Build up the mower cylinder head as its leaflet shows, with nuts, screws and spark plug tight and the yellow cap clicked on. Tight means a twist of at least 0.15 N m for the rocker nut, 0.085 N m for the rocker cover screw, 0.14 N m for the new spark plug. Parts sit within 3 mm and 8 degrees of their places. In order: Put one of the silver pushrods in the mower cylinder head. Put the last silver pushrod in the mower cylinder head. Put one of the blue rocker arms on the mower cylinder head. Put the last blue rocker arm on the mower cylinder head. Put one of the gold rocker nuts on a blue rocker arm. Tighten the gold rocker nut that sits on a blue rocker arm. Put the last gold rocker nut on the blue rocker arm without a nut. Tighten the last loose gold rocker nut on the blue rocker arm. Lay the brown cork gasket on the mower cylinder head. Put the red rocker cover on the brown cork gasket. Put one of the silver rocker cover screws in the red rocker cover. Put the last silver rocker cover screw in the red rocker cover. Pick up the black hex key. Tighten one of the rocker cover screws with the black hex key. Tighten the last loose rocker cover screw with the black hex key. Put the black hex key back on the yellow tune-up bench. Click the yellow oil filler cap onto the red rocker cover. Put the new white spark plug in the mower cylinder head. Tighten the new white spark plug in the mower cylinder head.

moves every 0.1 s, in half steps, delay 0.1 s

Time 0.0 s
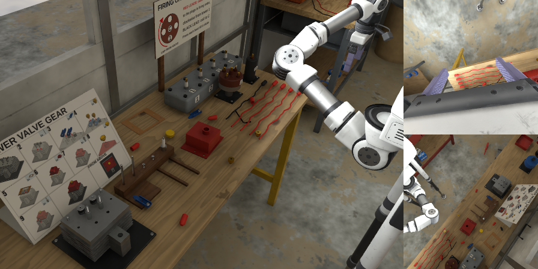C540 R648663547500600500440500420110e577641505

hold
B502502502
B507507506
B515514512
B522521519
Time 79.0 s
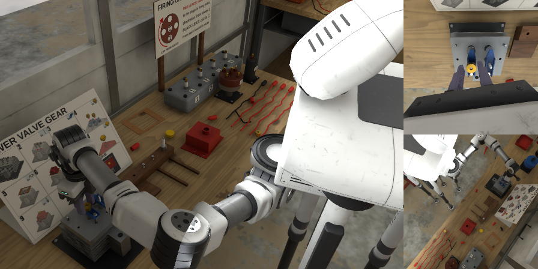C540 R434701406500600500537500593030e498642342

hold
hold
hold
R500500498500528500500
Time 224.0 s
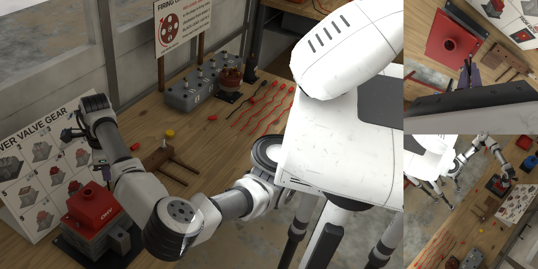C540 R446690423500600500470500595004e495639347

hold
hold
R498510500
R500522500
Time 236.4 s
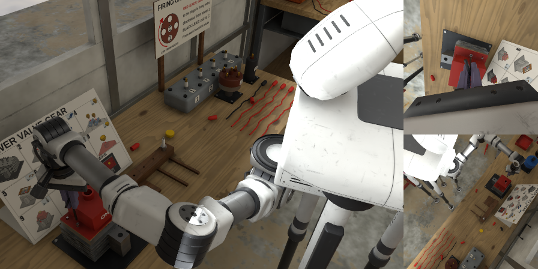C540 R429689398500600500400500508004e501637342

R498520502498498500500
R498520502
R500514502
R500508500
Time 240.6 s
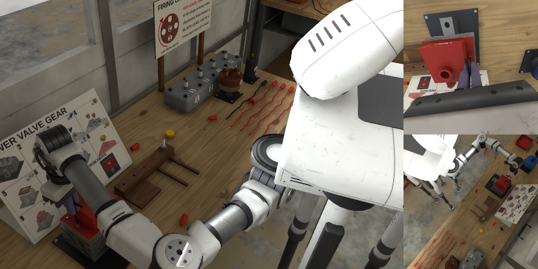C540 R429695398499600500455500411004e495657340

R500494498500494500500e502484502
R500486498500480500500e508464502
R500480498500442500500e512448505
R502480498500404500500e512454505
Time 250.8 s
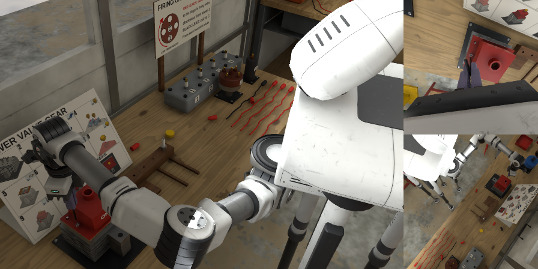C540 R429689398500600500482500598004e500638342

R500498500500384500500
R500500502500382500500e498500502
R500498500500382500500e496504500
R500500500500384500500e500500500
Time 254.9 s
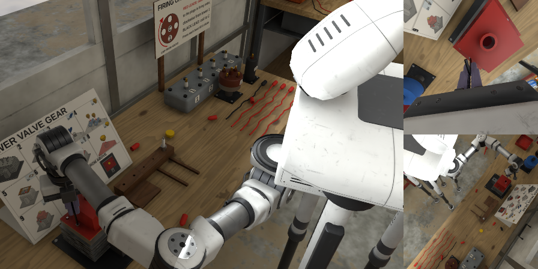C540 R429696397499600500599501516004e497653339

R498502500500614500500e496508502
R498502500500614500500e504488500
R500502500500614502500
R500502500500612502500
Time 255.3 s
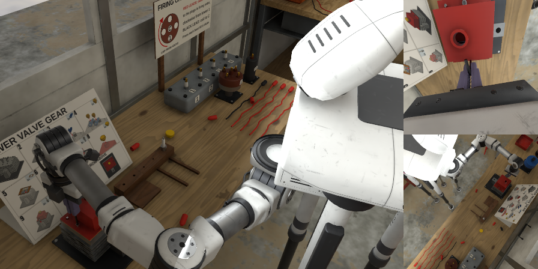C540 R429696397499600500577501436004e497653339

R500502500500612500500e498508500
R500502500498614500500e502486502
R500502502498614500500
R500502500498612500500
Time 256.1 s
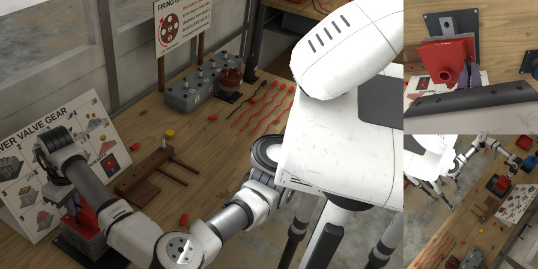C540 R429696398499600500454500411004e496655339

hold
R500492500500494500500
R500484500500480500500
R500478500500442500500
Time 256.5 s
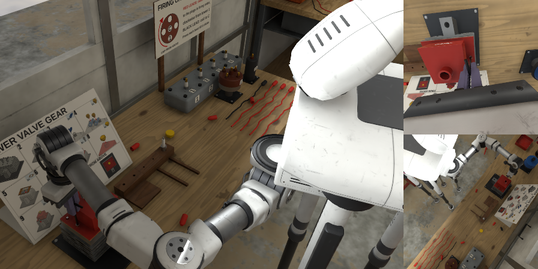C540 R429694398500600500465500406004e496654340

R500480498500406500500
R500482498500388500500
R500484498500384500500
R500490500500384500500e510464505
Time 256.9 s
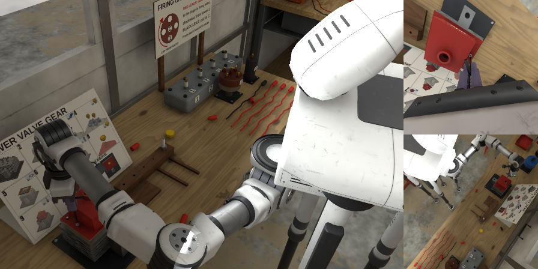C540 R429690397499600500536500407004e497648340

R500494502502384500500
R500496500502384500500
R500498500500384500500
R500500500500382500500
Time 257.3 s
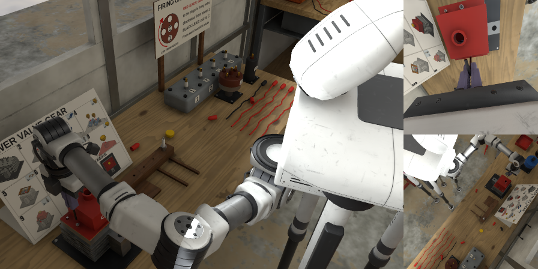C540 R429689397500600500595500468004e499641342

R502500500500382500500e506484502
R502500500502384500500e502496500
R500500500500384500500e502498500
R500500502500384500500e498504500
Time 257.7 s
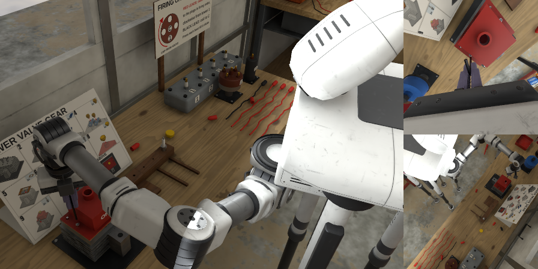C540 R429690397500600500585500552004e500639342

R500500502500384502500
R500500500500382500500e498504500
R500498500500382500500e498504500
R500500500500384500500e500500500
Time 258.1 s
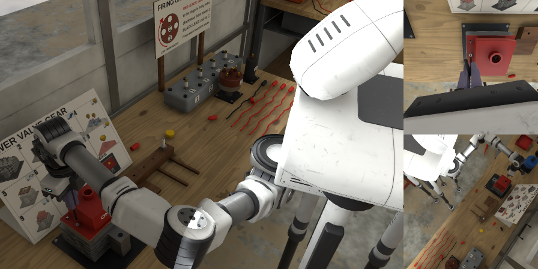C540 R429689398500600500503500600004e500639342

R500500500500384500500e500500500
R500500500500382500500e500496502
R500500500500382500500e498504500
R500500500500384500500
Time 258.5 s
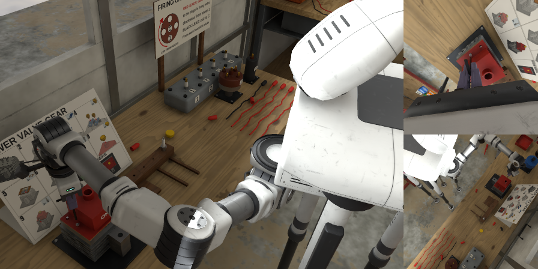C540 R429689398500600500433500574004e500639342

R500500500500384500500e498504500
R500500500500384500500e498504500
R500502500500392500500
R500500500500432500500
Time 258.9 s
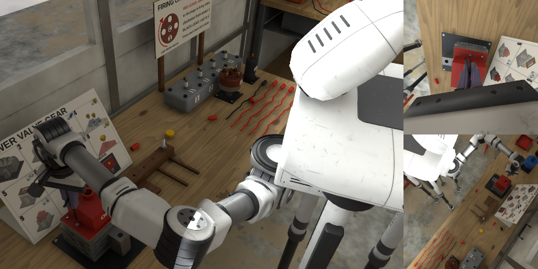C540 R429690398500600500400500499004e500638342

R500498500500474500500
R500500500
hold
R500502500
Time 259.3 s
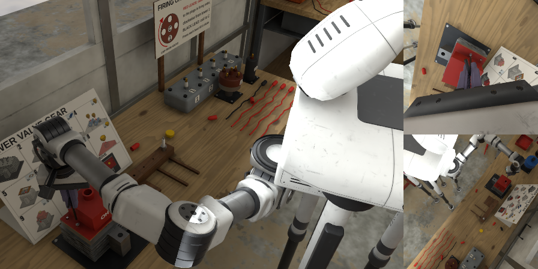C540 R429690398500600500401500487004e501637343

R500512500
R500522502
R500522502
R500516500
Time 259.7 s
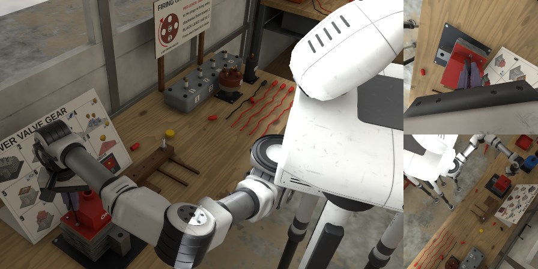C540 R429693398500600500401500487004e500638342

R500510498
R498506500
R498504500
R500504500
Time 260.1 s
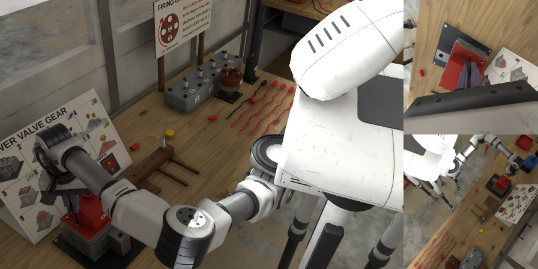C540 R429695398500600500401500487004e500639342

R500506500
R500506498
R498506500
hold
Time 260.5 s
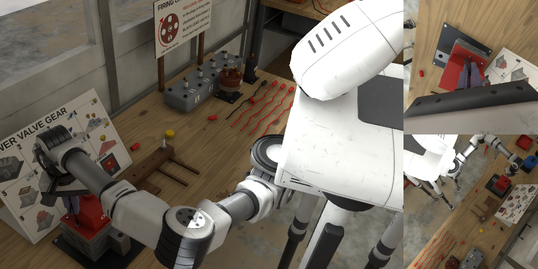C540 R429696398501600500401501487004e500640342

hold
R500502500500522502500
R500502500500550502500
R500502498500580500500
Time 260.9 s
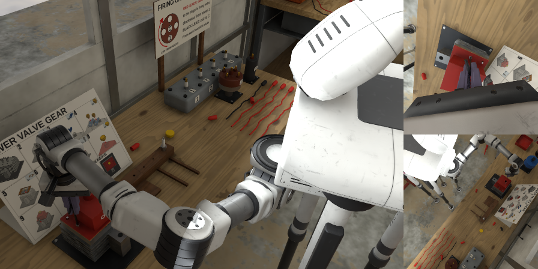C540 R429696398500600500401500513004e500641342

R498502498500600500500e493532492
R498502498500610500500
R498502498500612500500
R498502500500612502500
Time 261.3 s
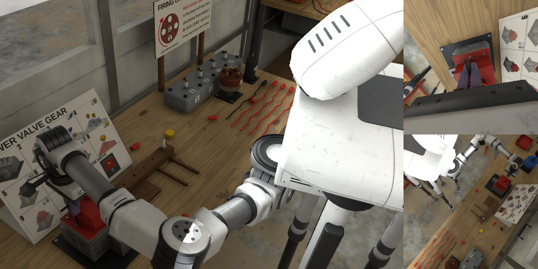C540 R429696398501600500434501575004e498647340

R498502500500614502500
R498502500500614502500
R498502500500612502500
R498502500500612502500
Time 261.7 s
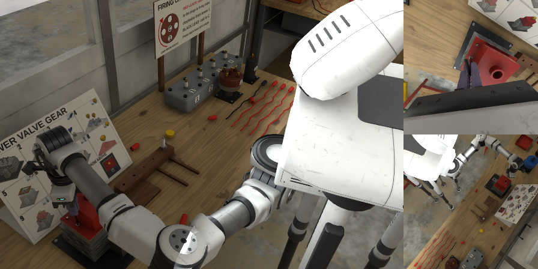C540 R429696398500600500512500599004e497652340

R498502500500614500500
R498502500500614500500e502494500
R498502500500612500500
R498502498500612502500
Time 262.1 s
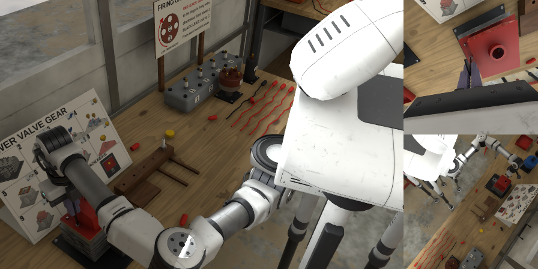C540 R429696397500600499582500557004e496652340

R498502498500614500500e498512498
R498502498500614500500e504492498
R498502500500612500500
R500502500500612502500
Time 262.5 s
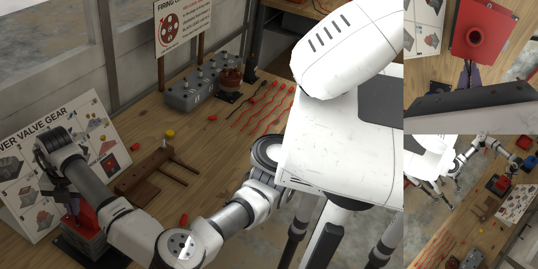C540 R429696397500600500597500475004e496653340

R500502500500614502500e500508498
R500502500500614500500e504486500
R498502500498612500500
R500502500498612500500
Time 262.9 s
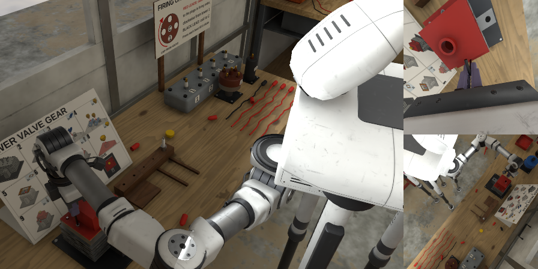C540 R429696397500600500546501411004e497653339

R500502500498612500500
R500502500500614500500
R500502500500606500500
R500502500500566500500
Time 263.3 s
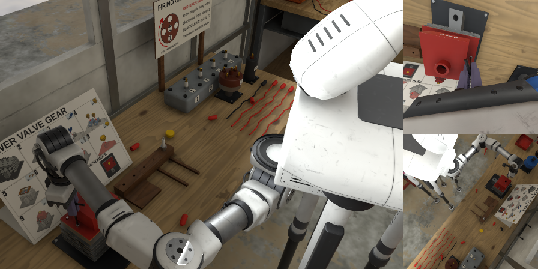C540 R429696398500600500465500406004e495657339

hold
R500502500500504500500
hold
hold
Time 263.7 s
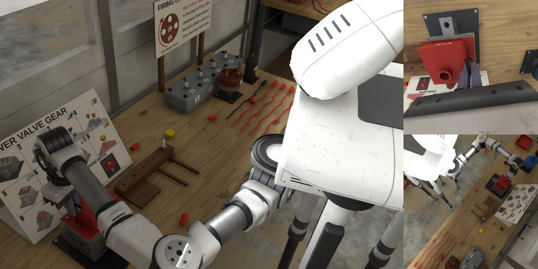C540 R429696398500600501455500411004e495657339

R500494500500492500500
R500486500500480500500e504476502
R500478500500442500500e512444505
R500478500500404500500e516440505
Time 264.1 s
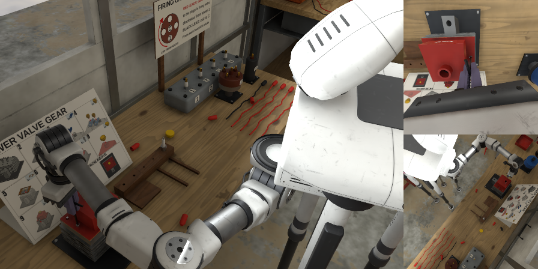C540 R429694398500600500475500403004e496652340

R500480500500388500500e512458505
R500484500500384500500e508466506
R500490500500384500500e506482502
R500494500500384500500e504486502
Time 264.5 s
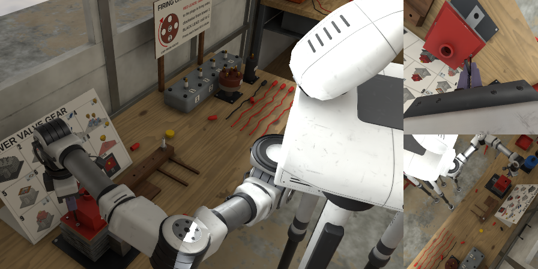C540 R429690397500600500557500418004e498644341

R500498500500384500500
R500498500500384500500
R502498500502384500500
R500498500502382502500e508484502
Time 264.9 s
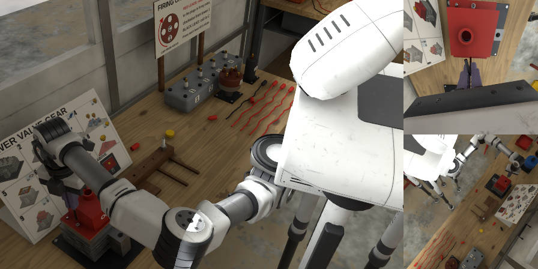C540 R429690397500600500600500491004e500639342

R500500500500382500500e498508498
R500502500500384500500
R500502500500384500500e498506498
R502498500500384500500e500506498
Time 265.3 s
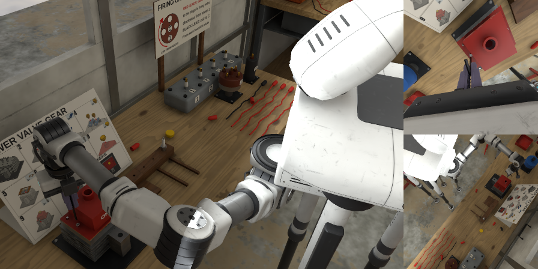C540 R429690398500600500563500578004e500639342

R500500500500382500500
R500500498500382500500e500500500
R500498500500384500500
R500502500500384500500e498508498
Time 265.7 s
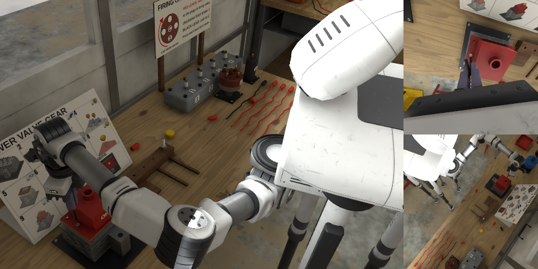C540 R429690398500600500480500598004e500639342

R500500500500382500500e498504500
R500500500500384500500e496506500
R500500500500384500500e498500500
R500502502500382500500
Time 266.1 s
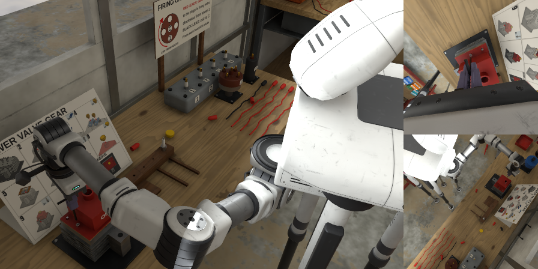C540 R429690398500600500418500557004e500640342

R500500500500382500500e498500502
R500498500500392500500
R498500500500432500500e500498502
hold
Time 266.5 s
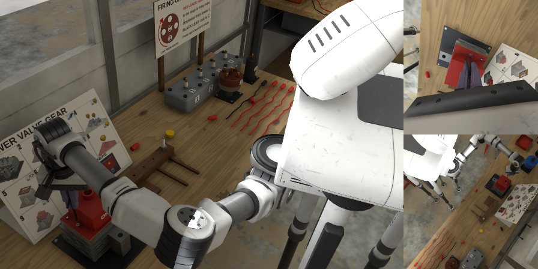C540 R429690398500600500401500487004e500638342

R500500502500496500500
hold
hold
R500512500
R500524500
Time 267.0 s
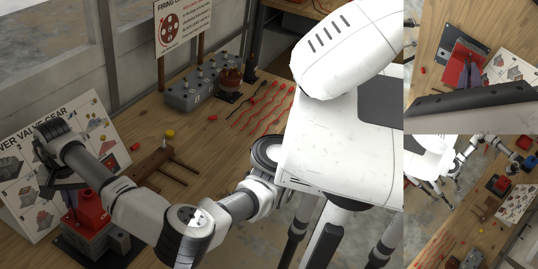C540 R429690398500600500401500486004e500639342

R500524500
R500516500
R500510500
hold
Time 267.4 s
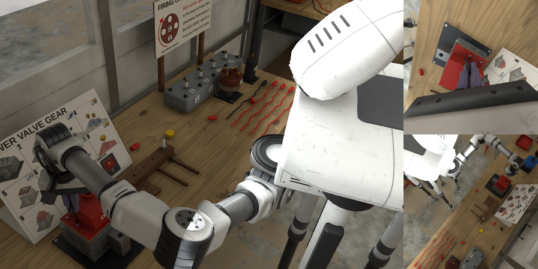C540 R429695398500600500401500486004e500640342

R500504500
R500504500
R500504500
R500506502
